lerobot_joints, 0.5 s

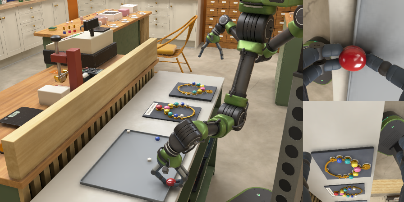R joints 9 42 76 35 -92 153, 700 -230 992, -14 22 -97, -84 -54 0, 126, tips 0 -75 146, 12 74 147, -12 74 147. L joints 103 15 93 34 -94 117, 22 711 829, -6 -4 -100, 84 54 -7, 28, tips 0 23 129, 12 -22 130, -12 -22 131. Torso joints 595. Base. Camera -712 1380 1608, 72 -57 -41, -62 -79 0
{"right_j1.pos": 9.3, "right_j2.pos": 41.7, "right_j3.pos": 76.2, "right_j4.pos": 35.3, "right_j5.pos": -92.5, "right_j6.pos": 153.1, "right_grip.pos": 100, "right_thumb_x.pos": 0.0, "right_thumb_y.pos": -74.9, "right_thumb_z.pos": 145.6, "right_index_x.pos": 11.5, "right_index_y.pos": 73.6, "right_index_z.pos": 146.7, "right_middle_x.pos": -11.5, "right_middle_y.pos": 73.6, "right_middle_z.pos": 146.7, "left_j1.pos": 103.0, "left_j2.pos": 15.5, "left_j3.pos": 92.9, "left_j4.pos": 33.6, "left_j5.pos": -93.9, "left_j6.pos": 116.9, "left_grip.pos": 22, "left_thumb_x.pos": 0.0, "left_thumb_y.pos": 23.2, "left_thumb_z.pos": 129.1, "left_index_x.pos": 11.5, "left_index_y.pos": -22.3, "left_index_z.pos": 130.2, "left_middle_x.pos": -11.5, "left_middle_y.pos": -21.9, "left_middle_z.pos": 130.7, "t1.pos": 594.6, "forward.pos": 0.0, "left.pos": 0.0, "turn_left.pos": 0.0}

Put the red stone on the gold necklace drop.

{"right_j1.pos": 9.3, "right_j2.pos": 41.7, "right_j3.pos": 76.1, "right_j4.pos": 35.3, "right_j5.pos": -92.5, "right_j6.pos": 153.1, "right_grip.pos": 100, "right_thumb_x.pos": 0.0, "right_thumb_y.pos": -74.8, "right_thumb_z.pos": 145.6, "right_index_x.pos": 11.5, "right_index_y.pos": 73.6, "right_index_z.pos": 146.8, "right_middle_x.pos": -11.5, "right_middle_y.pos": 73.6, "right_middle_z.pos": 146.8, "left_j1.pos": 100.4, "left_j2.pos": 12.3, "left_j3.pos": 101.7, "left_j4.pos": 34.3, "left_j5.pos": -99.3, "left_j6.pos": 118.7, "left_grip.pos": 11, "left_thumb_x.pos": 0.0, "left_thumb_y.pos": 19.8, "left_thumb_z.pos": 127.1, "left_index_x.pos": 11.5, "left_index_y.pos": -19.5, "left_index_z.pos": 129.1, "left_middle_x.pos": -11.5, "left_middle_y.pos": -18.7, "left_middle_z.pos": 129.5, "t1.pos": 594.6, "forward.pos": 0.1, "left.pos": 0.0, "turn_left.pos": 0.0}
